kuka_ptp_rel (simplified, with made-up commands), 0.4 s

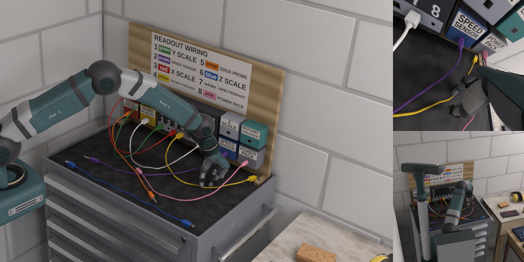R joints 30 52 75 33 -4, 624 -307 17, -27 11 -96, 85 -43 -29, 16, tips 12 16 124, 21 54 126, 5 40 64. Torso joints 732. Base. Camera -689 -1315 1118, 68 56 -48, 66 -75 6

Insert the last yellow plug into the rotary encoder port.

PTP_REL {A1 0.86, A2 -3.27, A3 6.39, A4 -2.94, A5 1.39}
GRIP(15.6)
